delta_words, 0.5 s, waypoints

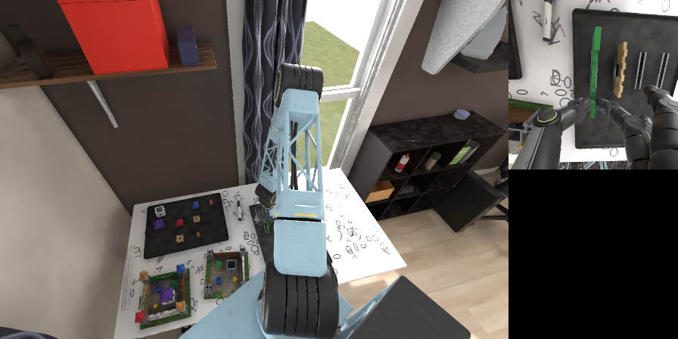R 67 1031 625, 4 100 9, 97 -6 23, 2, tips 0 -14 175, 30 95 176, 0 11 178, -30 98 175. Base. Camera 1167, 0 72 69, 100 0 0

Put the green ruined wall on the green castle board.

R left 3 up 14 near 4 tipaway 0 close 2t500517492i500500500m500473486r500497502 B500500500
